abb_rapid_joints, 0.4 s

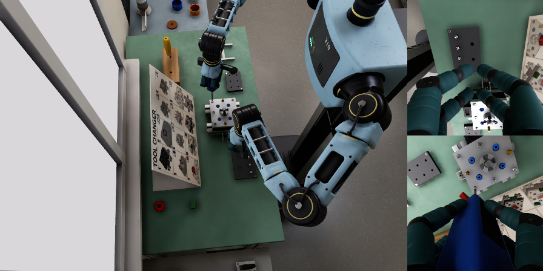R joints 56 37 -73 108 63 -94 2, 420 -110 1067, 1 -1 -100, 43 90 0, 18, tips 20 -16 129, 19 18 130, -19 17 130, -19 -17 130. L joints 56 50 -85 125 -120 85 71, 341 146 1033, 0 1 -100, 100 -7 0, 3, tips 19 10 131, 19 -10 131, -19 -9 131, -19 10 131. Torso joints 917. Base. Camera 482 577 2106, -1 -41 -91, -100 8 -2
T_ROB_R: MoveAbsJ [56.4,36.8,-73.3,108.5,62.8,-93.9,2.1], vmax, fine, tool0;
T_ROB_R: g_MoveTo 18.1;
T_ROB_R: Set_thumb [20.2,-16.4,128.9];
T_ROB_R: Set_index [18.6,17.9,129.8];
T_ROB_R: Set_middle [-18.6,16.5,129.8];
T_ROB_R: Set_ring [-18.6,-16.7,129.8];
T_ROB_L: MoveAbsJ [55.9,50.5,-85.0,124.7,-120.3,85.0,70.9], vmax, fine, tool0;
T_ROB_L: g_MoveTo 3.4;
T_ROB_L: Set_thumb [18.6,10.0,131.1];
T_ROB_L: Set_index [18.6,-9.6,130.9];
T_ROB_L: Set_middle [-18.6,-9.3,130.6];
T_ROB_L: Set_ring [-18.6,9.7,130.8];
Set_torso [916.7];
Set_base [0.0,0.0,0.0];

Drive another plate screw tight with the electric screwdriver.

T_ROB_R: MoveAbsJ [57.9,32.8,-72.9,107.6,63.6,-96.5,5.0], vmax, fine, tool0;
T_ROB_R: g_MoveTo 3.1;
T_ROB_R: Set_thumb [18.1,8.6,115.7];
T_ROB_R: Set_index [18.6,-21.0,104.8];
T_ROB_R: Set_middle [-18.6,-21.4,104.9];
T_ROB_R: Set_ring [-16.6,22.1,104.1];
T_ROB_L: MoveAbsJ [55.8,50.5,-85.0,124.7,-120.3,84.9,70.9], vmax, fine, tool0;
T_ROB_L: g_MoveTo 3.3;
T_ROB_L: Set_thumb [18.6,9.6,130.3];
T_ROB_L: Set_index [18.6,-9.0,131.0];
T_ROB_L: Set_middle [-18.6,-9.4,130.6];
T_ROB_L: Set_ring [-18.6,9.6,130.8];
Set_base [0.0,-0.1,0.0];
